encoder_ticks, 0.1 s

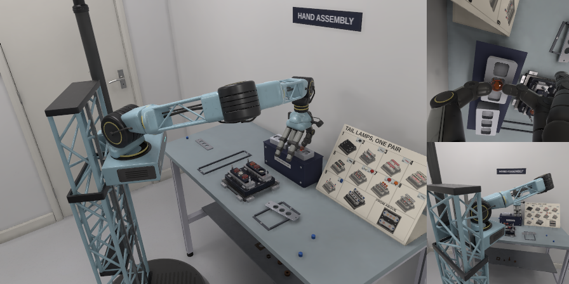R joints 34 73 76 95 -73 76 -161, 758 117 153, 0 -1 -100, -79 -62 1, 18, tips 0 -23 158, 30 117 163, 0 18 160, -30 117 163. Torso joints 604. Base. Camera 405 -1268 936, -1 89 -46, 99 -4 -10
2436,2873,2918,3133,1213,2914,213,18,0,-23,158,30,117,163,0,18,160,-30,117,163,604,0,0,2048

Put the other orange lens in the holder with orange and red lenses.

2438,2876,2926,3132,1211,2922,214,3,0,-22,157,30,111,167,0,16,159,-30,111,167,603,0,0,2048
